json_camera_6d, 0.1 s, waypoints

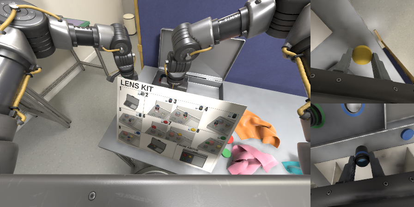R 74 -6 570, -4 68 73, 95 24 -17, 31. L -132 -72 657, 0 58 81, -39 -75 54, 43. Base. Head 0 54. Camera 547, 0 -58 -81
{"right": {"position": [0.074, -0.006, 0.570], "rotation": [0.296, -0.689, 0.661, 0.954, 0.242, -0.175], "gripper": 0.031}, "left": {"position": [-0.132, -0.072, 0.657], "rotation": [-0.923, 0.314, -0.225, -0.386, -0.750, 0.537], "gripper": 0.043}, "base": [0.000, 0.000, 0.000], "head": [0.002, 0.947]}

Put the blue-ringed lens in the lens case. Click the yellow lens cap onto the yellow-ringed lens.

{"right": {"position": [0.077, -0.027, 0.557], "rotation": [0.296, -0.688, 0.663, 0.954, 0.245, -0.172], "gripper": 0.001}, "left": {"position": [-0.127, -0.098, 0.641], "rotation": [-0.923, 0.313, -0.226, -0.386, -0.750, 0.537], "gripper": 0.033}, "base": [0.000, 0.000, 0.000], "head": [0.002, 0.943]}
